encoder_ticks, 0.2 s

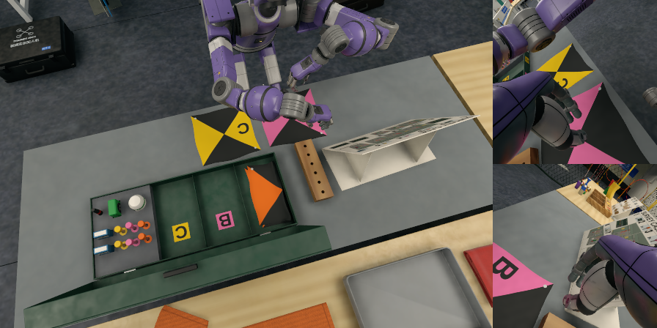R joints 118 12 -51 66 94 -86 -39, 589 55 143, 0 11 -99, -1 99 11, 20, tips 15 29 124, 21 64 125, 4 64 125, -13 64 121. L joints 126 46 -65 123 109 -79 -10, 396 55 145, 0 7 -100, -2 100 7, 19, tips 15 -30 124, 21 -64 125, 4 -64 125, -12 -64 122. Torso joints 258. Base. Camera 1028 -314 1022, -37 8 -93, 26 96 -2
3389,2182,1463,2803,3119,1067,1604,20,15,29,124,21,64,125,4,64,125,-13,64,121,3482,2574,1312,3442,3292,1153,1935,19,15,-30,124,21,-64,125,4,-64,125,-12,-64,122,258,0,0,2048

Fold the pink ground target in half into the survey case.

3388,2182,1463,2800,3120,1066,1601,20,15,29,124,21,64,125,4,65,125,-13,64,121,3482,2572,1311,3439,3291,1152,1935,19,15,-30,124,21,-64,125,4,-65,125,-12,-64,122,258,-11,11,2048
